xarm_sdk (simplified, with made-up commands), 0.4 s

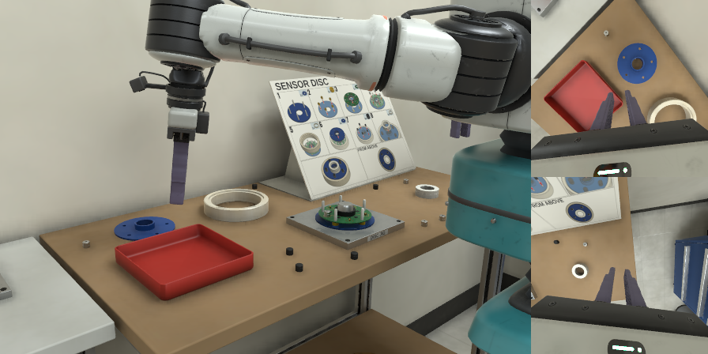R 419 -421 973, 0 0 -100, -29 -96 0, 22. L 551 319 932, 7 10 -99, 84 -55 0, 27. Base. Camera -253 765 1236, 74 -61 -29, -63 -77 0
right.set_servo_cartesian([418.9, -421.5, 972.7, -179.8, -0.1, -16.7])
right.set_gripper_position(144)
left.set_servo_cartesian([550.9, 319.4, 931.9, -180.0, -7.2, 56.9])
left.set_gripper_position(179)
base.move(0.0, 0.0, 0.0)

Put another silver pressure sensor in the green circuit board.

right.set_servo_cartesian([418.9, -421.4, 972.2, -179.9, 0.0, -16.7])
left.set_servo_cartesian([598.4, 407.4, 930.7, -180.1, -10.0, 50.7])
base.move(-0.1, 0.0, 0.0)
